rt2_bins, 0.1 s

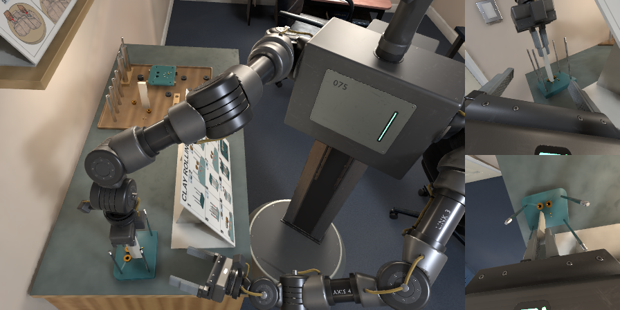R 631 -324 147, 0 0 -100, -77 -63 0, 11. L 601 -183 121, 29 -96 0, -83 -25 -50, 110. Base. Camera 808 41 920, -56 -31 -77, -56 83 7

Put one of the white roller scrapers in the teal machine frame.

0 128 128 128 128 128 128 254 128 128 128 128 128 128 0 128 128 128
